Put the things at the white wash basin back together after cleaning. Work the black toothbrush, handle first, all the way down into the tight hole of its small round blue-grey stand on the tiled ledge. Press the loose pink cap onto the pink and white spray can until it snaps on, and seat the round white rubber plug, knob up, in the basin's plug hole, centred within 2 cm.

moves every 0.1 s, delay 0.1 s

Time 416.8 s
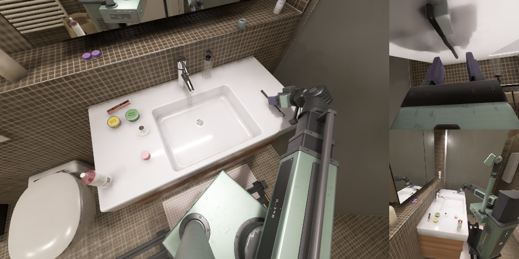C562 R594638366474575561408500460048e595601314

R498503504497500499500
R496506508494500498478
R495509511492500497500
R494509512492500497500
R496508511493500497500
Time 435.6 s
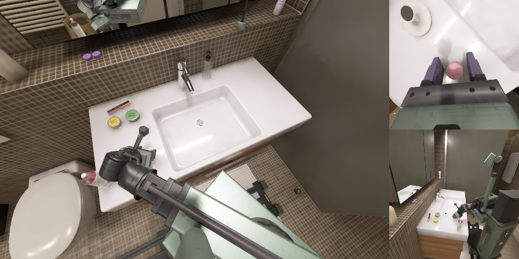C562 R451643301512586550597500477050e467601265

R500500500500500500460
R500500500500500500464
hold
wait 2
R500499500
R500494500e499494500
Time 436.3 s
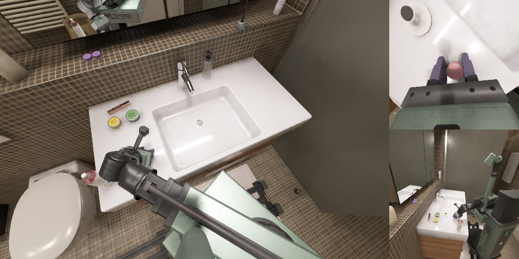C562 R451643301512586550597500477033e467601265

R500487500e499488500
R500481500e499482500
R500476500e499479499
R500471500e499478497
R500472500e499479498
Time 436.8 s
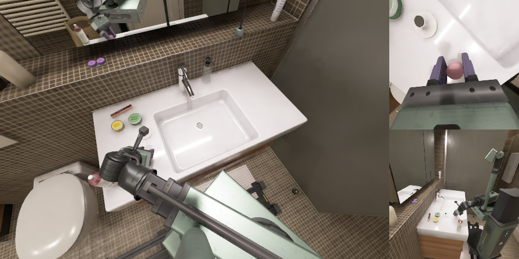C562 R451643301512585551597500477033e467601264

R500474500498500500500e499479500
R500474500e499479500
R500473500e500479499
R500474500e500479500
R500473500e500479500
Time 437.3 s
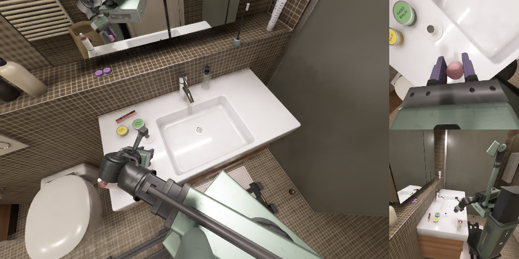C562 R451643301512585551597500477033e467601264

R500474500e500479500
R500474500e500479500
R500475501e500479500
R500478500e500479502
R500484500e500483502
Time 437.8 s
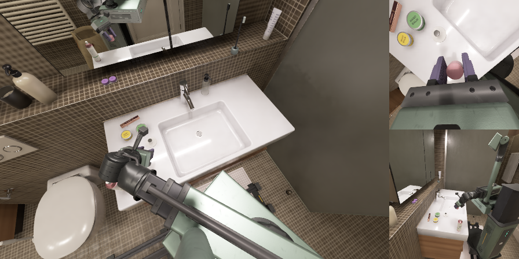C562 R451643301512585551597500477033e467603264

R500493500
hold
hold
hold
R493501493499492500500
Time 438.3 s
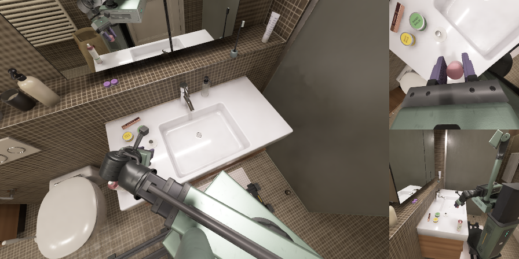C562 R451643301512586550597500477033e467601265

R485502486497482499500
R479503480496475499500
R475503476496470500500
R474502472496468501500
R474501470497467501500
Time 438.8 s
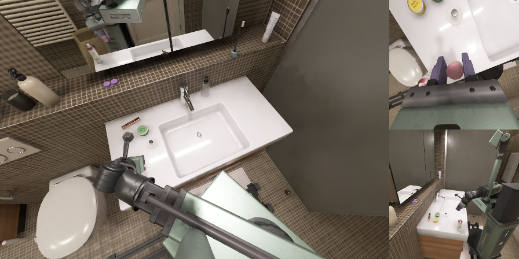C562 R439645289490589545597498525033e467601258

R474500469499467502500
R474499468500468502500
R476498470502470503500
R479497472502473503500
R484498477502478503500
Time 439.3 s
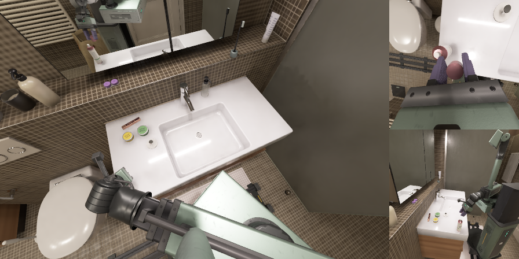C562 R426644272464587533567500574033e467601249

R488498483502484503500
R493498490501491502500
R498499497
hold
hold
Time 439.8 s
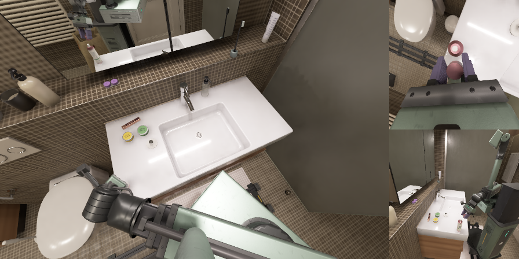C562 R422643268457586529555500584032e467601247

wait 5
R495500504
R489500508
R485500511
R483500512499500500500
R486500510
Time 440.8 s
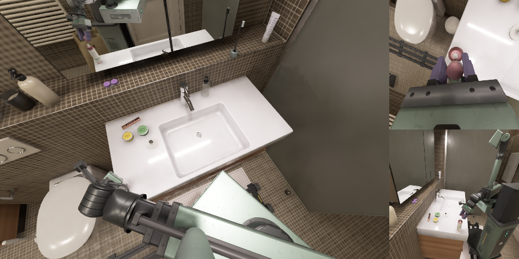C562 R417643272457586528555500583033e461601251

R491500507
hold
hold
hold
hold
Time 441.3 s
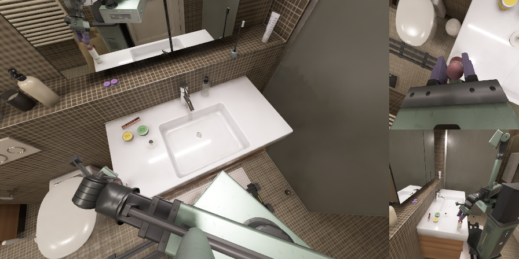C562 R414643274457586528555500583033e459601253

hold
R500505500e499505500
R500512500e499512500
R500517500e499517500
R500516500e499516500
R500510500e499509500
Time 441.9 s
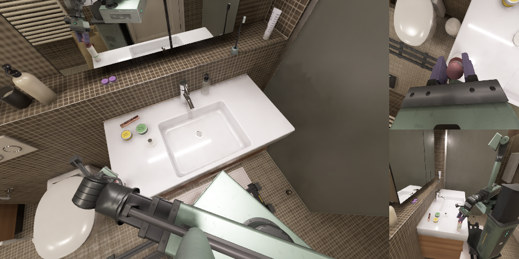C562 R414643274457586528555500584033e459601253

R500504500500500499500
R497501501500500500500
R498500501500500500500
hold
hold
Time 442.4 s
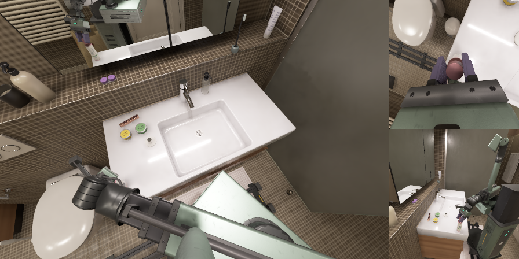C562 R414643274457586528555500584033e459601252

hold
R498498501
R498495501
R500492501e500493500
R501494500e501494500
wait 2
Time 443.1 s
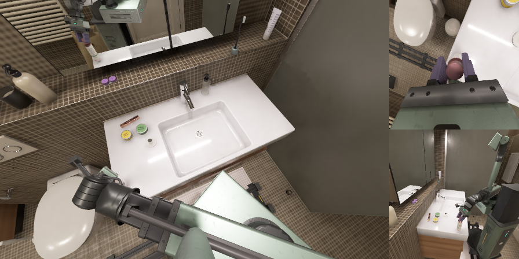C562 R414643274457586528555500584033e459601253

hold
R500502500
R500505500e500505500
R500507500e500507500
R500505500e500505500
hold
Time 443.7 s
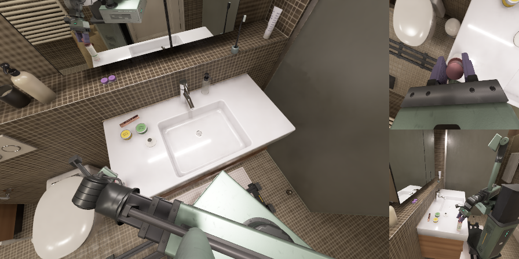C562 R414643274457586528555500584033e459601252

hold
R500500500500500500523
hold
hold
hold
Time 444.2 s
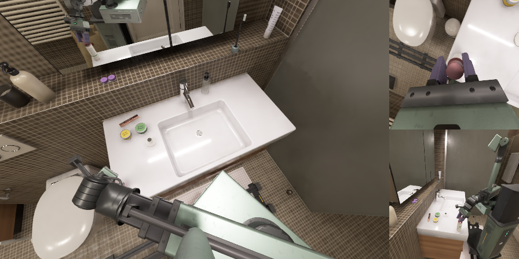C562 R414643274457586528555500584041e459601252

hold
hold
hold
R502494499504500506500
R503484499509501514500
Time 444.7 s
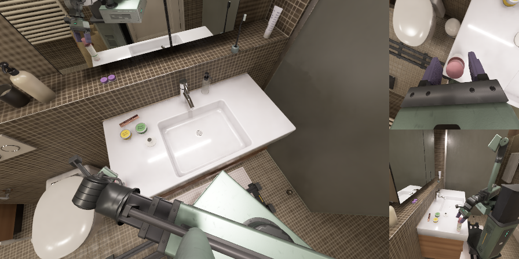C562 R414642274454583530555500584056e461601251

R499473504514502521500
R492462511518502525500
R492459521518503525500
R495462533515504522500
R504473545511506515500
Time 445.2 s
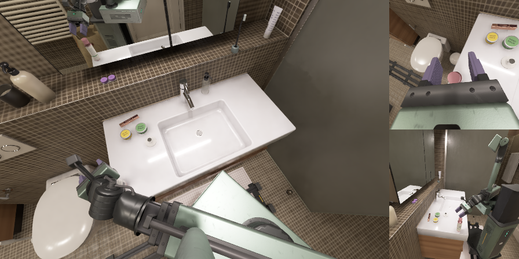C562 R412626281430550551559500581056e470601248

R514485551506509508500
R521493553503511504500
R524497554501511501500
R526501554500512499500
R527503552499512498500
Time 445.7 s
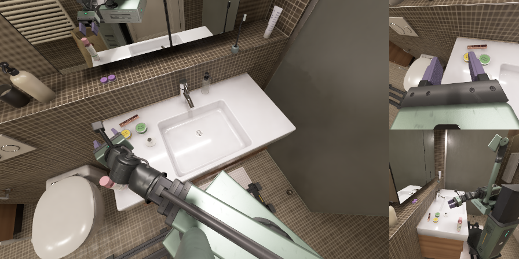C562 R423621312437539567573500568056e475601266

R530508550496513497500
R532513547493513494500
R529523530488510490500
R525532508482507487500
R518530492482503488500
